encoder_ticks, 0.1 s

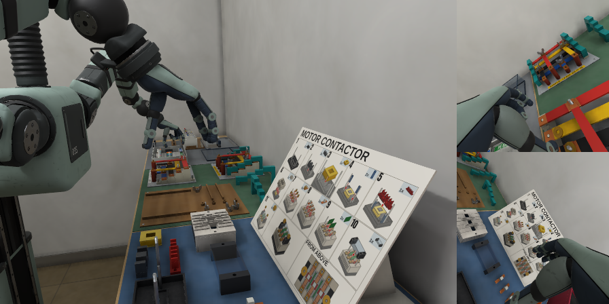R joints 170 74 59 130 84 -23 -49, 368 -294 304, -1 0 -100, 95 30 0, 81, tips 13 -10 103, 18 89 104, 3 90 105, -11 90 102. L joints 153 41 -68 100 -49 -7 -31, 350 584 119, 11 -14 -98, -95 -31 -6, 45, tips 13 0 102, 13 -78 103, 5 -37 62, -8 -34 56. Torso joints 743. Base. Camera 367 -780 394, 16 96 -23, 98 -17 -4
3979,2894,2723,3522,3000,1791,1487,81,13,-10,103,18,89,104,3,90,105,-11,90,102,3792,2511,1271,3181,1492,1966,1690,45,13,0,102,13,-78,103,5,-37,62,-8,-34,56,743,0,0,2048

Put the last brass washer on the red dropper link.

3979,2893,2722,3521,3000,1792,1486,81,13,-10,103,18,89,104,3,90,105,-11,90,102,3774,2602,1287,3043,1392,1825,1576,32,13,-11,90,13,-68,92,5,-37,62,-8,-34,56,743,0,0,2048
